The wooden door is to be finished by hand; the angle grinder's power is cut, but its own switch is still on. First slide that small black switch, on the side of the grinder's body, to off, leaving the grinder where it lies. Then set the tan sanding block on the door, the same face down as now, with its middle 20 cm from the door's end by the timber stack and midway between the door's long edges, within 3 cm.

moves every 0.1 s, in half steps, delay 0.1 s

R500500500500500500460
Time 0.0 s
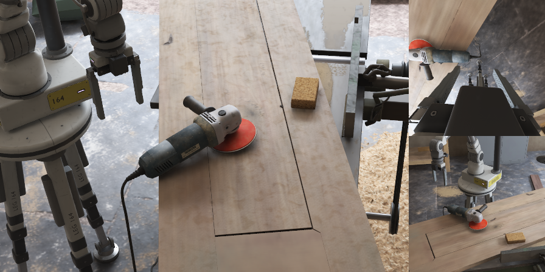C538 R439707545500600500415500447080e384629609

R510506514500500500460
R525512535500500500460
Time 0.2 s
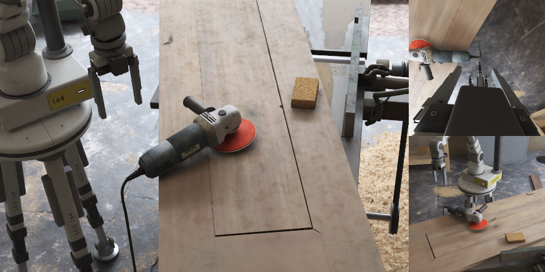C538 R440707545500600500415500447066e384629609

R544522561500498500471
R556528579
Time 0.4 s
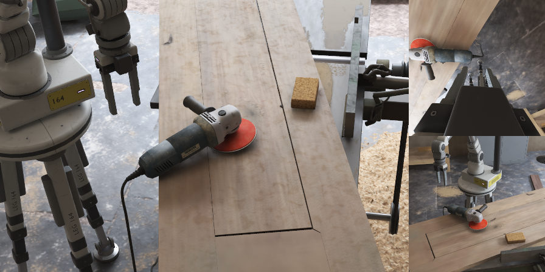C538 R443709551500600500415500447030e385629611

R564532590
R566534594
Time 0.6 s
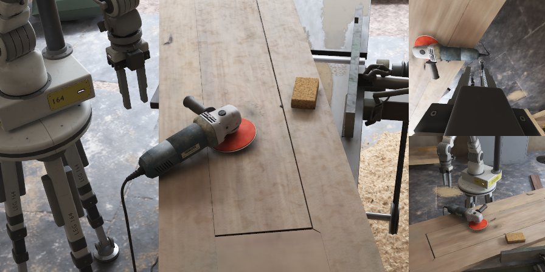C538 R448711557500600500416500446030e385628612

R566540592
R564550588
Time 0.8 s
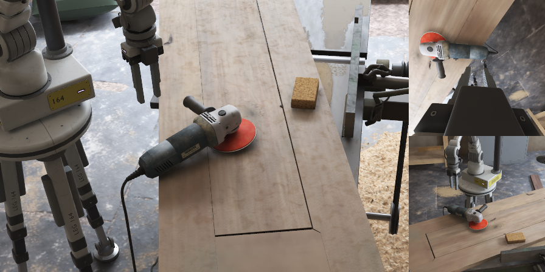C538 R456716568500600500416500446030e388628615

R556562579500498500500
R546574565
